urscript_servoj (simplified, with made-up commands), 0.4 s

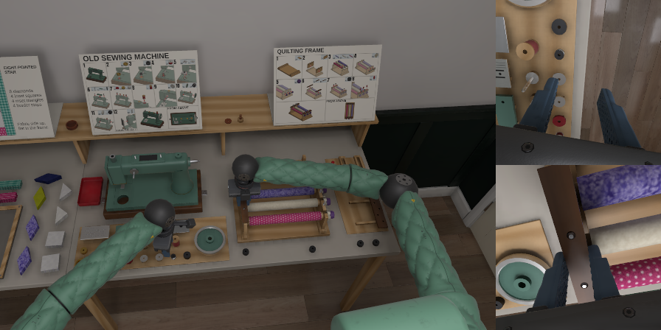R joints 81 10 -87 89 -99 91 78, 750 185 133, 0 0 -100, 1 -100 0, 23. L joints 81 82 -85 126 -94 87 -56, 576 455 166, 0 0 -100, -98 17 0, 44. Torso joints 632. Base. Camera -58 310 1391, 61 -10 -78, -11 -99 4
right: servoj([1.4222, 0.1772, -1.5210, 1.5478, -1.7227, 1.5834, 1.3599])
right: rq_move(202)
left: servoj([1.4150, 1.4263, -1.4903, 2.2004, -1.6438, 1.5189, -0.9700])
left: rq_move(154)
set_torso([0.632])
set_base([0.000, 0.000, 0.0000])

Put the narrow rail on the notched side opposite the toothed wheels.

right: servoj([1.4152, 0.1801, -1.5264, 1.5481, -1.7282, 1.5776, 1.3582])
right: rq_move(172)
